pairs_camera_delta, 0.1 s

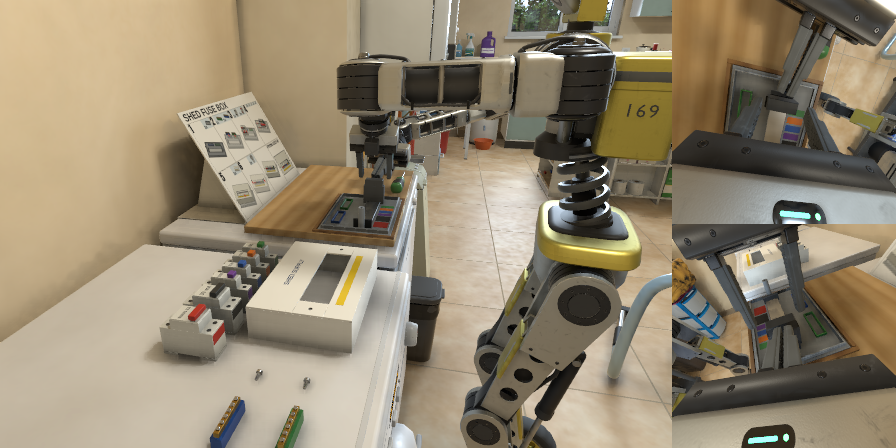R 107 -127 1157, -39 67 -64, -91 -16 38, 3. L 98 -129 1118, 8 75 65, 97 8 -22, 59. Base. Camera 1277, -1 -92 -39

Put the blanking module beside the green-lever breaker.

R: position x=+1 y=+5 z=+2 rotation rx=+0.6 ry=+0.2 rz=-0.5 grip=+4 | L: position x=-1 y=+1 z=+1 | base forward=+0 left=+0 turn_left=+0.0
